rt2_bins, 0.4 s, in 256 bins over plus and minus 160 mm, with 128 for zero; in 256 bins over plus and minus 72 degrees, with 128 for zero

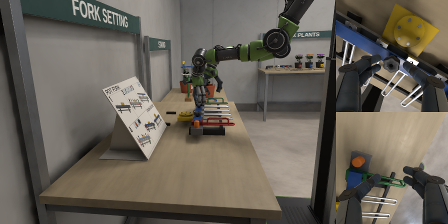R 526 -204 131, -16 -8 -98, -88 -44 17, 46, tips 0 -32 145, 12 31 147, -12 31 147. L 602 59 113, -7 16 -98, 39 -90 -17, 46, tips 0 32 146, 12 -31 146, -12 -31 147. Base. Camera 533 1370 396, 17 -95 -24, -99 -17 -4

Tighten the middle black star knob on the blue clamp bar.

0 128 128 128 128 128 128 163 128 128 128 128 128 128 128 128 128 128 129 128 128 128 128 182 128 121 128 128 134 128 128 135 128 128 128 128
